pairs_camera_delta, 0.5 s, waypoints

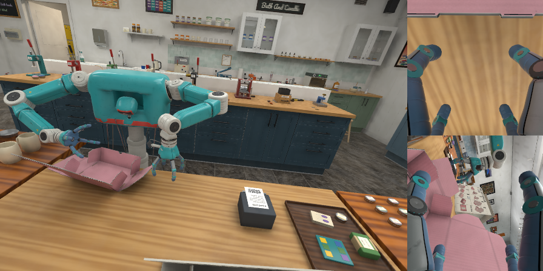R -549 25 843, 96 11 -27, -25 -16 -95, 126, tips 0 -73 123, 72 0 124, 0 73 123, -73 0 123. L -151 150 783, -10 91 41, -49 -40 77, 105, tips 0 59 123, 59 0 123, 0 -59 123, -59 0 123. Base. Camera 1387, 9 -91 -41

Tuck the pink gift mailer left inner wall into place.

R: position x=-15 y=+7 z=-38 rotation rx=+0.2 ry=+0.0 rz=+0.0 thumb thumb_x=+0 thumb_y=+1 thumb_z=+0 index index_x=+0 index_y=+0 index_z=+0 middle middle_x=+0 middle_y=+0 middle_z=+0 ring ring_x=+0 ring_y=+0 ring_z=+0 | L: position x=+0 y=+7 z=+3 rotation rx=+0.1 ry=-0.1 rz=-0.1 thumb thumb_x=+0 thumb_y=+0 thumb_z=+0 index index_x=+0 index_y=+0 index_z=+0 middle middle_x=+0 middle_y=+0 middle_z=+0 ring ring_x=+0 ring_y=+0 ring_z=+0 | base forward=+0 left=+0 turn_left=+0.0
